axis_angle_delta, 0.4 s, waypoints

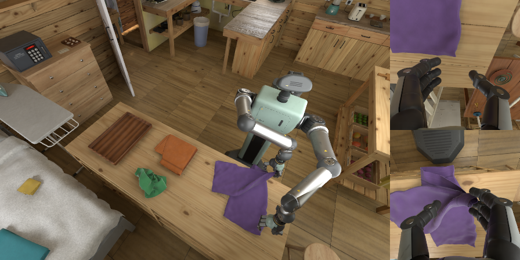R 348 153 142, 0 -1 -100, 0 100 -1, 55, tips 0 -37 145, 23 36 147, 0 35 146, -23 36 146. L 716 241 153, 14 0 -99, 0 100 0, 55, tips 0 37 145, 23 -36 147, 0 -35 146, -23 -36 147. Base. Camera 1091 -46 1312, -53 -29 -80, -51 86 2

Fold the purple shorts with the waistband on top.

right position: 0.0 -0.4 0.1; rotation: 1.00 0.09 0.00 0.2; gripper: 5.5; thumb: 0.0 0.0 0.0; index: 0.0 0.0 0.0; middle: 0.0 0.0 0.0; ring: 0.0 0.0 0.0
left position: 0.0 -0.5 0.1; rotation: 1.00 0.00 -0.01 0.2; gripper: 5.6; thumb: 0.0 0.0 0.0; index: 0.0 0.0 0.0; middle: 0.0 0.0 0.1; ring: 0.0 -0.1 0.0
base: 0.0 1.3 0.0
